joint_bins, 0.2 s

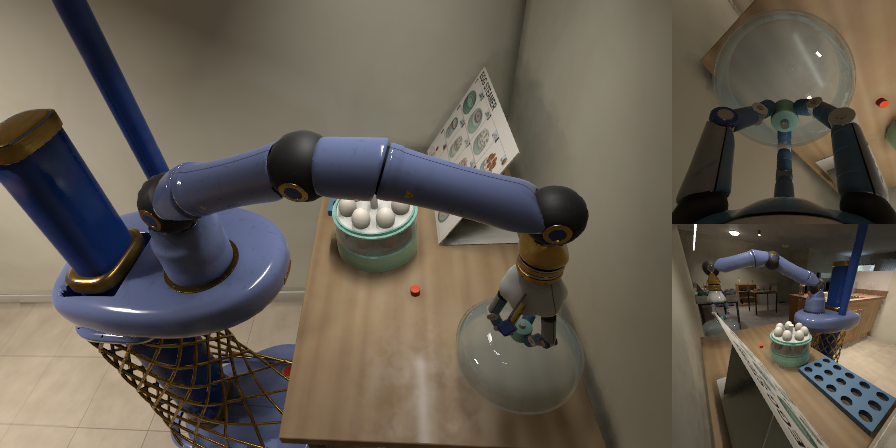R joints 18 61 17 47 -16 73 -123, 679 -121 150, 0 0 -100, -47 88 0, 25, tips 0 -19 146, 18 11 146, -19 12 146. Torso joints 565. Base. Camera 518 -543 780, -20 72 -67, 98 15 -13

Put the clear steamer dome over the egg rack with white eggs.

128 109 129 153 130 123 135 19 128 128 128 128 128 128 128 128 128 128 128 128 128
